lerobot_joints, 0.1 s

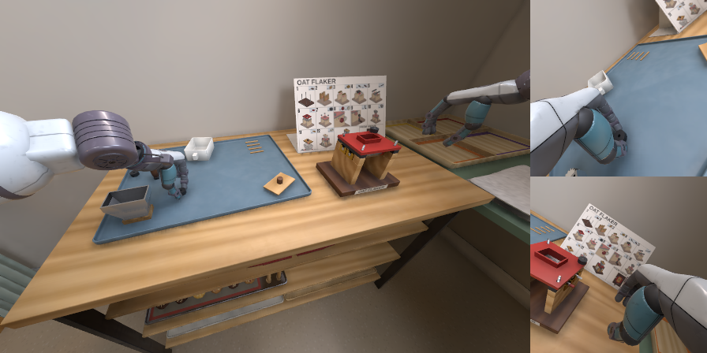R joints 138 89 -87 100 90 -61 7, 704 -590 166, 11 5 -99, 99 11 11, 45, tips 22 25 153, 29 90 155, 6 91 154. L joints 139 62 -105 125 60 -64 63, 697 209 28, 0 0 -100, -99 15 0, 10, tips 21 -35 153, 24 -76 155, 9 -54 79. Torso joints 280. Camera 263 -9 401, 78 -8 -62, -11 -99 0
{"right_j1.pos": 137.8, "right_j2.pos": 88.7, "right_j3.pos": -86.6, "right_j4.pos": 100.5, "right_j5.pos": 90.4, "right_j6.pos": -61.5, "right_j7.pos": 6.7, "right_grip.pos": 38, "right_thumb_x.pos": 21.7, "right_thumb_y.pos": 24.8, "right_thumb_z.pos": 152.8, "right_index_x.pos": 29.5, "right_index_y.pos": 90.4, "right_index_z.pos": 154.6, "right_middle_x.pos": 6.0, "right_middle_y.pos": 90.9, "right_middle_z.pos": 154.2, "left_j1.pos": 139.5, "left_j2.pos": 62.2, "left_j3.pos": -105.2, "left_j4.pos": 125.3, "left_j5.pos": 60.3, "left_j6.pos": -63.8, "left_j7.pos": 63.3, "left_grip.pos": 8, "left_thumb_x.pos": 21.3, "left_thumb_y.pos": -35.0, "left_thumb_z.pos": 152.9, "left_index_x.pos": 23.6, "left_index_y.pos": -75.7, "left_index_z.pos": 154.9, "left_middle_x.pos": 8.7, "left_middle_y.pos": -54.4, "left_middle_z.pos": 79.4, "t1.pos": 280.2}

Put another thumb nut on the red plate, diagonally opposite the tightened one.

{"right_j1.pos": 137.8, "right_j2.pos": 88.7, "right_j3.pos": -86.6, "right_j4.pos": 100.5, "right_j5.pos": 90.4, "right_j6.pos": -61.5, "right_j7.pos": 6.7, "right_grip.pos": 38, "right_thumb_x.pos": 21.9, "right_thumb_y.pos": 24.0, "right_thumb_z.pos": 152.9, "right_index_x.pos": 29.4, "right_index_y.pos": 90.4, "right_index_z.pos": 154.7, "right_middle_x.pos": 6.0, "right_middle_y.pos": 90.8, "right_middle_z.pos": 154.3, "left_j1.pos": 139.9, "left_j2.pos": 62.2, "left_j3.pos": -104.7, "left_j4.pos": 125.3, "left_j5.pos": 61.2, "left_j6.pos": -64.3, "left_j7.pos": 62.8, "left_grip.pos": 0, "left_thumb_x.pos": 22.1, "left_thumb_y.pos": -44.0, "left_thumb_z.pos": 150.8, "left_index_x.pos": 24.5, "left_index_y.pos": -66.9, "left_index_z.pos": 152.4, "left_middle_x.pos": 8.7, "left_middle_y.pos": -55.3, "left_middle_z.pos": 78.7, "t1.pos": 280.2}
